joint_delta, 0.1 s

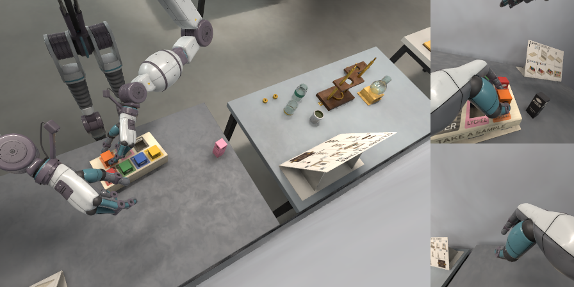R joints 109 54 -116 111 10 -17 140, 734 -82 357, 17 76 -62, 98 -7 19, 24, tips 22 27 153, 22 88 155, 8 55 93. L joints 22 36 -59 121 -15 -39 104, 480 -87 87, 19 -75 -64, -98 -11 -17, 23, tips 23 -27 153, 23 -86 155, 8 -56 79. Torso joints 550. Base. Camera 978 -81 1049, -34 35 -88, 49 86 15

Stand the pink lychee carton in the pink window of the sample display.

R500500500500500500500499t500500500i501499500m500500500 L503502500510506491496514t499510500i499489499m500500507 B500500500
